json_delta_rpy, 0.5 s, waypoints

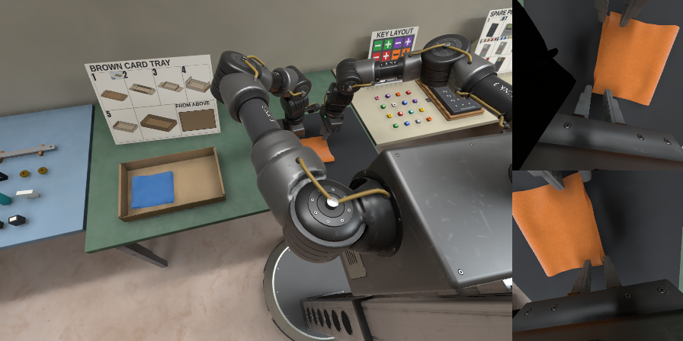R 529 -28 818, -7 1 -100, 100 -2 -7, 22. L 529 95 823, -1 -21 -98, -100 2 0, 22. Base. Camera -16 389 1606, 47 -12 -88, -18 -98 4

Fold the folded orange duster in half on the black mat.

{"right": {"position": {"x": -6.6, "y": -29.1, "z": 30.9}, "rotation": {"roll": 0.0, "pitch": -0.1, "yaw": -0.1}, "grip": 0.24}, "left": {"position": {"x": -37.9, "y": -23.0, "z": 15.4}, "rotation": {"roll": 6.7, "pitch": -0.1, "yaw": 0.1}, "grip": 0.38}, "base": {"forward": 0.1, "left": 0.0, "turn_left": 0.0}}
